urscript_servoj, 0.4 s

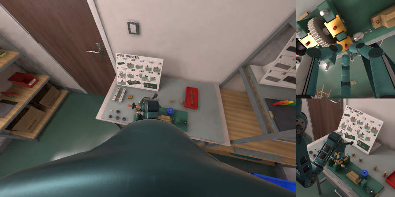R joints 0 -6 132 16 -89 160, 379 28 132, 0 0 -100, -91 -41 0, 17, tips 0 -17 152, 15 8 152, -15 9 152. Torso joints 746. Base. Camera 97 4 824, 50 3 -87, 7 -100 0
servoj([0.0062, -0.0972, 2.2982, 0.2747, -1.5484, 2.7976])
rq_move(225)
set_thumb([0.000, -0.017, 0.152])
set_index([0.015, 0.008, 0.152])
set_middle([-0.015, 0.009, 0.152])
set_torso([0.746])
set_base([0.000, 0.000, 0.0000])

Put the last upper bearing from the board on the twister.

servoj([-0.0298, -0.0146, 2.2896, 0.3104, -1.6324, 2.7744])
rq_move(226)
set_thumb([0.000, -0.016, 0.152])
set_index([0.015, 0.009, 0.152])
set_base([0.000, 0.000, -0.0003])
